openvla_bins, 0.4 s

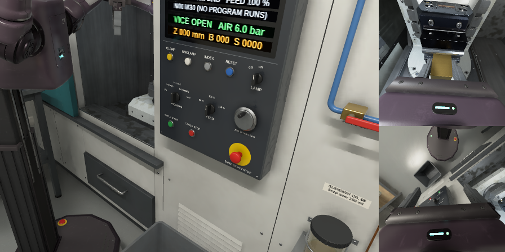R -246 -331 923, -12 88 45, -28 -47 84, 110. L -83 -467 1666, 25 64 73, -77 -32 55, 48. Camera 1474, 5 -89 -45

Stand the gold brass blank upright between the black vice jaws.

128 128 128 128 128 128 255 128 128 128 128 128 128 178
